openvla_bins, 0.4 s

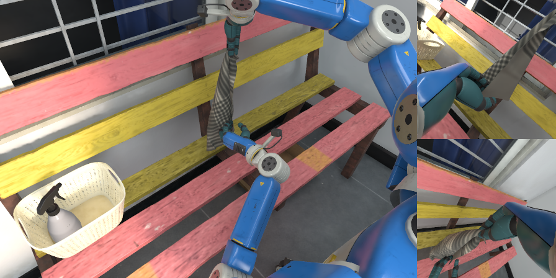R 64 -245 814, -2 71 71, 11 -70 70, 0, tips 16 42 126, 22 53 126, 4 49 126. L 85 -44 956, 6 -54 84, 100 6 -3, 17, tips 15 -29 124, 21 -60 125, 5 -62 125. Base. Camera 866, 2 -70 -71

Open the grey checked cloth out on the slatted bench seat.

128 128 128 128 128 128 0 128 128 128 128 128 128 128 128 128 125 128 128 128 128 128 14 128 126 128 128 132 128 128 133 128 128 128 128
